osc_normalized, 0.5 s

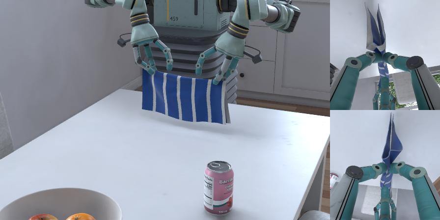R 607 97 171, 16 33 -93, -84 54 5, 34, tips 0 -4 144, 6 9 145, -52 30 146. L 626 317 171, 11 -35 -93, 92 40 -4, 34, tips 0 4 144, 6 -9 146, -52 -30 146. Camera 2134 827 657, -86 -39 -34, -41 91 -1

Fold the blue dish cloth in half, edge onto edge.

[-0.400, 0.031, -0.319, -0.023, -0.276, -0.003, 0.74, 0.000, 0.000, 0.000, 0.000, 0.000, 0.000, 0.000, 0.000, 0.000, -0.400, 0.031, -0.322, -0.031, -0.272, 0.002, 0.73, 0.000, 0.000, 0.000, 0.000, 0.000, 0.000, 0.000, 0.000, 0.000]
